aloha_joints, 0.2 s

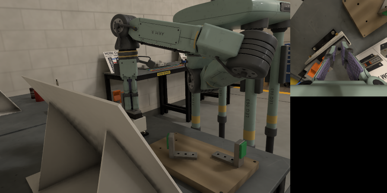R joints -60 106 61 124 61 104 146, 565 -36 130, 0 0 -100, 60 80 0, 14. Torso joints 592. Base. Camera 934 523 315, -59 -77 -24, -78 62 -7
[-1.049, 1.844, 1.070, 2.157, 1.058, 1.808, 2.547, 0.12, 0.592, 0.000, 0.000, 0.000]

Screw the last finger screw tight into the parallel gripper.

[-1.087, 1.919, 1.107, 2.154, 1.024, 1.736, 2.225, 0.12, 0.593, 0.000, 0.000, 0.000]
